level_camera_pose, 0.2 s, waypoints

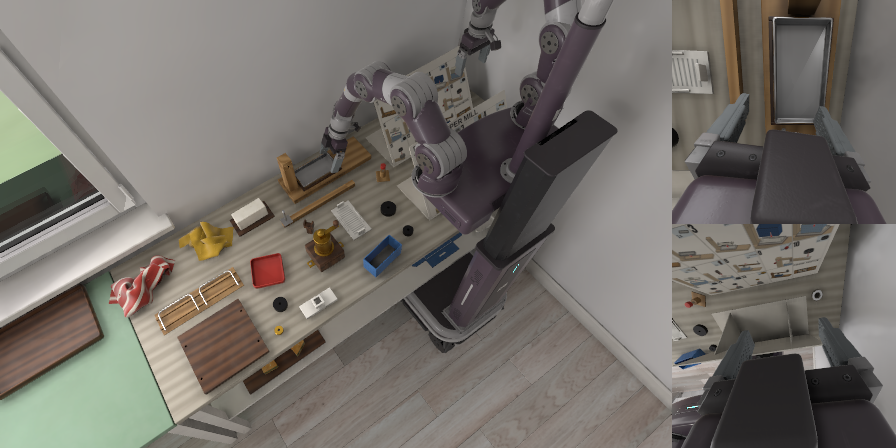R 380 995 1175, 0 100 0, 83 0 56, 94. L -117 1252 1005, -30 94 -17, -41 3 91, 94. Base. Camera 1345, -6 86 50, 100 7 0
R595749544500600500583500556094 L471813501470594483459503591094 B500500500

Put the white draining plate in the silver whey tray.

L473812496478597491470502596094
